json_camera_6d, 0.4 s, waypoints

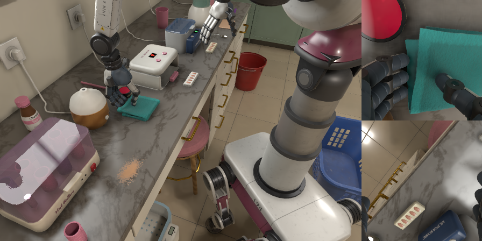R 166 -365 1093, 0 72 69, -92 27 -29, 126, tips 0 -75 145, 23 74 147, 0 74 147, -23 74 147. L -198 -70 932, 15 75 65, 94 9 -32, 32, tips 0 26 145, 23 -24 146, 0 -24 147, -23 -24 146. Camera 1403, 0 -72 -69
{"right": {"position": [0.166, -0.365, 1.093], "rotation": [0.395, 0.634, -0.664, -0.919, 0.269, -0.290], "gripper": 0.126, "thumb": [0.000, -0.075, 0.145], "index": [0.023, 0.074, 0.147], "middle": [0.000, 0.074, 0.147], "ring": [-0.023, 0.074, 0.147]}, "left": {"position": [-0.198, -0.070, 0.932], "rotation": [0.297, -0.657, 0.693, 0.944, 0.091, -0.318], "gripper": 0.032, "thumb": [0.000, 0.026, 0.145], "index": [0.023, -0.024, 0.146], "middle": [0.000, -0.024, 0.147], "ring": [-0.023, -0.024, 0.146]}}

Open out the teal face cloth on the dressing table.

{"right": {"position": [0.166, -0.365, 1.093], "rotation": [0.395, 0.634, -0.664, -0.918, 0.269, -0.290], "gripper": 0.126, "thumb": [0.000, -0.075, 0.145], "index": [0.023, 0.074, 0.147], "middle": [0.000, 0.074, 0.147], "ring": [-0.023, 0.074, 0.147]}, "left": {"position": [-0.196, -0.069, 0.931], "rotation": [0.297, -0.658, 0.692, 0.946, 0.104, -0.307], "gripper": 0.013, "thumb": [0.000, 0.014, 0.143], "index": [0.023, -0.014, 0.146], "middle": [0.000, -0.013, 0.146], "ring": [-0.023, -0.014, 0.146]}}
